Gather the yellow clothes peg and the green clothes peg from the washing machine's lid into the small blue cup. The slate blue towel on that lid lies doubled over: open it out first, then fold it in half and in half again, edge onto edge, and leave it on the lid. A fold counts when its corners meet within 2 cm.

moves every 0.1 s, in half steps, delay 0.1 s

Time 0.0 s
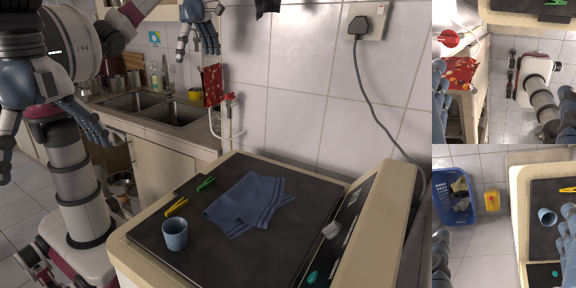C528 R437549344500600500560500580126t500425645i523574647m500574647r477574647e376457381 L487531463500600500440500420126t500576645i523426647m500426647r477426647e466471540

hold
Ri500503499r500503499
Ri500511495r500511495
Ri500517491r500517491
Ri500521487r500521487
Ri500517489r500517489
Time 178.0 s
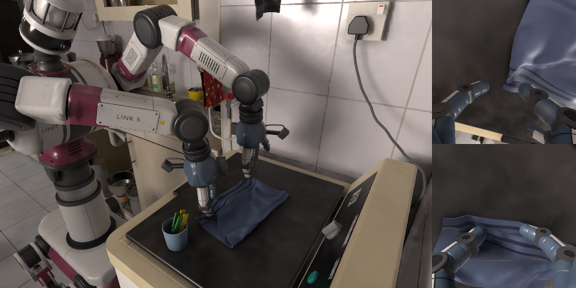C528 R495608384515598512511487598040t500469645i523601631m500527647r477598633e411533364 L523602412502600502461503408035t500527645i523397629m500474646r477398629e462512452

Rt500501500
Rr500504496
R500506503503498500500t500501500
Rt500501500r500506494
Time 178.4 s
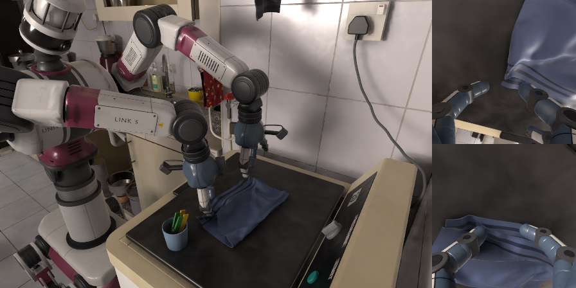C528 R495608384515598513506485599039t500470645i523601631m500527647r477598633e410534363 L522602412501600502461502408035t500527645i523397629m500474646r477398629e461511452

Rt500501500
L500502500t500495500m500504500
R501504501501500501500t500501501r500504496 L496502499499504501500
L489504497499506501500m500504500
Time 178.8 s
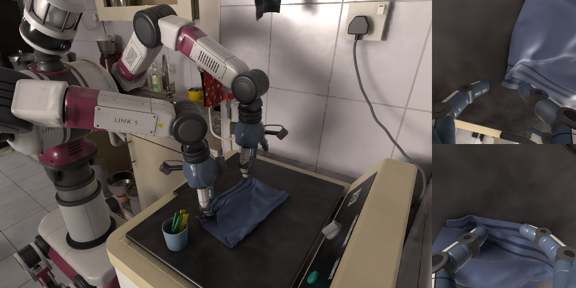C528 R495608384515598514505485599038t500471645i523601631m500527647r477599632e410534362 L522602412501600502461502408031t500525645i523397629m500476646r477398629e461511452

Rt500501501 L486506497499508501500t500495500m500504500
L484508496499508501500t500495500m500504500
L487512496499508501500t500495500m500504500
R500504503r500504496 L490516496499506501500t500495500m500504500
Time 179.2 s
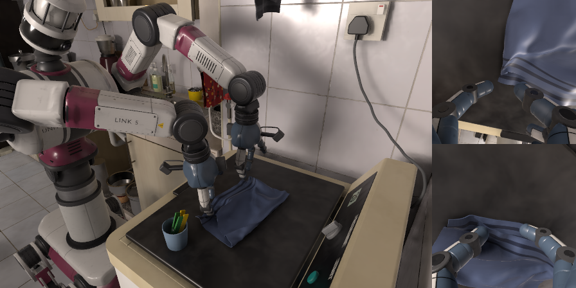C528 R495608384515598514505485599036t500472645i523601631m500527647r477598633e410534362 L519603412500600501456501410022t500520645i523397629m500480646r477398629e461510453

L491518497499504501500t500495500m500504500
Rt500499500 L496518499t500495500m500504500
L499518499500502500500t500495500m500504500
Rr500504496 L499518499500502500500t500495500m500504500
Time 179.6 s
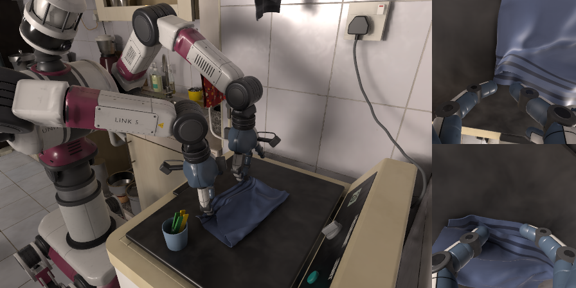C528 R495608384515598514505485599036t500473645i523601631m500527647r477598633e410534362 L517606411500600500453500412012t500515645i523397629m500485646r477398629e461511452

L499516499t500495500m500504500
Rt500499500 L500514500t500495500m500504500
L500510500t500495500m500505500
Rr500504496 L500508500t500496500m500505500
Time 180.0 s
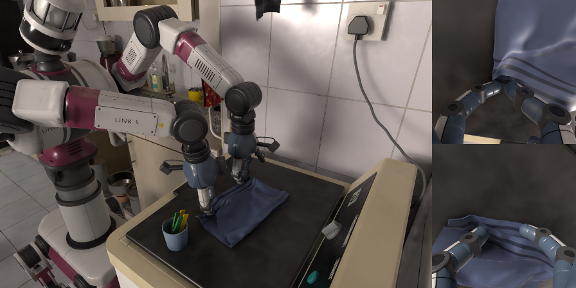C528 R495608384515598514505485599037t500472645i523601631m500527647r477598633e410534362 L517609411500600500453500412003t500510645i523397629m500489646r477398629e461512452

Rr500506494 Lt500496500m500505500
Rt500499500 Lt500496500m500505500
Lt500499500m500503499
Rr500504496 Lt500486493i500503503m500522488r500503503
Lt500475485i500506505m500538474r500505504
